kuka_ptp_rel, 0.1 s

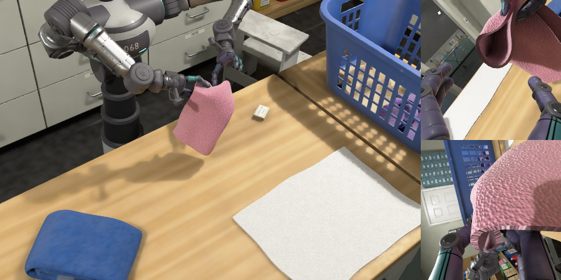R joints 142 9 21 91 77 -39 61, 439 9 221, 40 86 -31, -13 -28 -95, 3, tips 0 -8 98, 8 7 98, -8 5 98. L joints 119 62 61 126 -1 24 -33, 410 106 203, 80 -60 -9, -47 -51 -72, 71, tips 0 42 96, 8 -41 97, -8 -41 97. Torso joints 299. Camera 1234 -649 1076, -53 46 -71, 61 79 5

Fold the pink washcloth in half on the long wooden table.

R: GRIP(0.0)
L: PTP_REL {A1 1.73, A2 -0.21, A3 -1.72, A4 -0.98, A5 -0.56, A6 -2.42, A7 -2.60}
L: GRIP(71.4)
